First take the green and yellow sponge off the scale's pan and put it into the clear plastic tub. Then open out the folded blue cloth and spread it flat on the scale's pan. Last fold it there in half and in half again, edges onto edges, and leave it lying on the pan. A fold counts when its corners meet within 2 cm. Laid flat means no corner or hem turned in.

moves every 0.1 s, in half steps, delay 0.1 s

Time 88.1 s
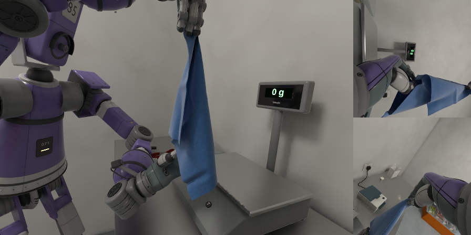C511 R505475326514596476550472418000t514541625i518552626m503548625r488547622e421465333 L509534338550427453432500426000t516458621i521445624m504442623r487444622e463556410

Lt500504501i500500501r500502500
Lt499504502i500499501
Lt499504502
Lm500500501r500501500
hold
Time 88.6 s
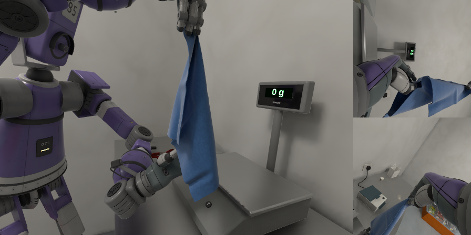C511 R505475326514596476550472418000t514541625i518552626m503548625r488547622e421465333 L508534338550427453432500426006t515464623i521445625m504441624r487446622e463556410

Lr500502500
Lm500501500
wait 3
Lt500498500i500501500m500501500
Lt501492498i499504499m500502499
Lt502485495i499509497m500505498
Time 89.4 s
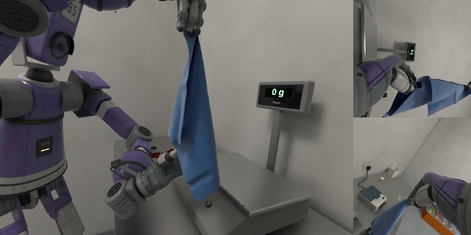C511 R505475326514596476550472418000t514541625i518552626m503548625r488547622e421465333 L508534338550427453432500426007t515465624i521445625m504442625r487448622e463556410

Lt502481493i499511496m500506498r500501500
Lt502484493
Lt502484493
Li499511496m500504499r500501500
hold
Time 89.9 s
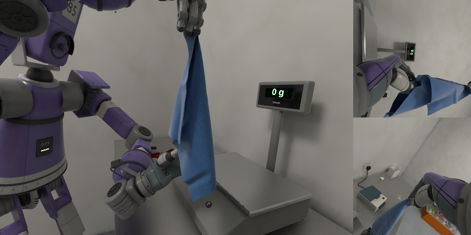C511 R505475326514596476550472418000t514541625i518552626m503548625r488547622e421465333 L508534338550427453432500426000t515458622i521447625m504446624r487449622e463556410

Lt502484494i500512496r500501500
Li500512495m500503498r500502500
Li500513495
Lt502484493m500503499
hold
Lt501484493
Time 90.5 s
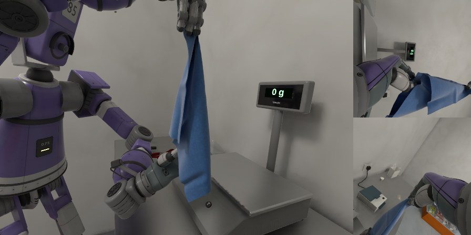C511 R505475326514596476550472418000t514541625i518552626m503548625r488547622e421465333 L508534338550427453432500426000t516458623i523447625m504449623r487451622e463556410

Lt501483493m501502499r500501500
hold
hold
Lm500503499
hold
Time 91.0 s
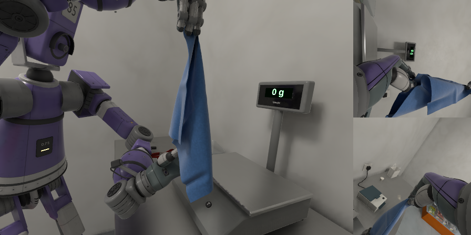C511 R505475326514596476550472418000t514541625i518552626m503548625r488547622e421465333 L508534338550427453432500426000t516457623i523447626m504449624r487452622e463556410

hold
Li497514495
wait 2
Li498514494r500501500
Lt502482493
hold
Li500515494
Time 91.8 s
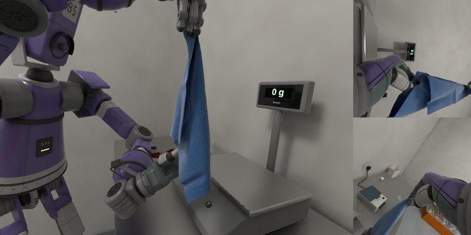C511 R505475326514596476550472418000t514541625i518552626m503548625r488547622e421465333 L508534338550427453432500426000t514457623i520447626m504449624r487453622e463556410

Lm500504499
Lm500504498
hold
Lt502482492
hold
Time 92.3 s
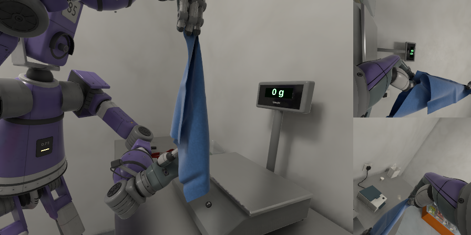C511 R505475326514596476550472418000t514541625i518552626m503548625r488547622e421465333 L508534338550427453432500426000t515457623i522447626m504449624r487453622e463556410

hold
hold
hold
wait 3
R502502494500496498500 L502496508504506502500
R504504490498492498500 L502492516510514504500
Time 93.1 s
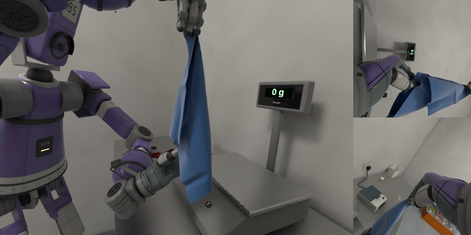C511 R505475326514596476550472418000t514541625i518552626m503548625r488547622e421465333 L508534338550427453432500426000t515457623i522447626m504449624r487453622e463556410

R506506488498490498500 L501486522516522508500
R506506488498488500500 L501482528520528511500
R510508488498486498500 L503480530520530511500
R512512490496484496500 L503480530522530511500e528460595
R514514490496482496500 L503480528522530511500e524454591
